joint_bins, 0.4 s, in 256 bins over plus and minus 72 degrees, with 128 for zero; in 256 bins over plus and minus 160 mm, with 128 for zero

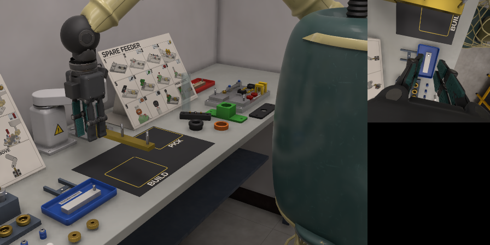R joints 142 -14 51 95 -26 -54 -17, 574 289 1038, 0 -1 -100, -99 13 0, 35. Torso joints 605. Base. Camera -132 960 1449, 50 -78 -38, -84 -54 0

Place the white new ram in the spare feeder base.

112 123 130 124 110 133 135 80 129 128 128 128
